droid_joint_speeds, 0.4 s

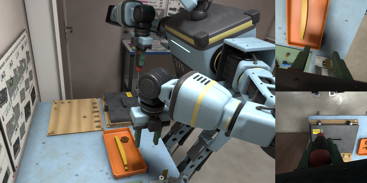R joints 121 27 -74 131 -73 99 -86, 307 -78 1069, 1 2 -100, -20 98 2, 29. L joints 110 70 -86 126 -91 91 -36, 394 317 958, 0 -1 -100, -100 2 0, 50. Torso joints 433. Base. Camera 599 758 1399, -30 -82 -48, -95 29 9

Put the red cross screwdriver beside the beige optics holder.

[-0.33, 0.37, 0.18, -0.35, -0.25, -0.49, -0.43, 1.00, 0.01, 0.00, 0.00, 0.00, 0.00, 0.00, 0.00, 0.55, -0.002, 0.000, 0.000, 0.000]
